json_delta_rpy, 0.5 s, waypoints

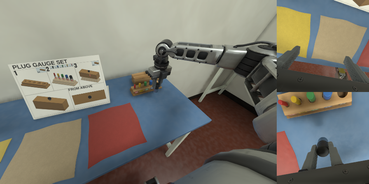R 478 -273 991, 3 1 -100, 8 -100 -1, 27. L 396 404 1088, 0 0 -100, 0 -100 0, 110. Base. Head -20 43. Camera 118 -29 1332, 69 -25 -68, -34 -94 0

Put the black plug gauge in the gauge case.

{"right": {"position": {"x": 122.0, "y": -72.4, "z": -7.4}, "rotation": {"roll": -0.6, "pitch": -0.6, "yaw": -1.9}, "grip": 0.00}, "left": {"position": {"x": -0.2, "y": 0.1, "z": -0.1}}, "head": {"pan": 0.2, "tilt": -0.1}}
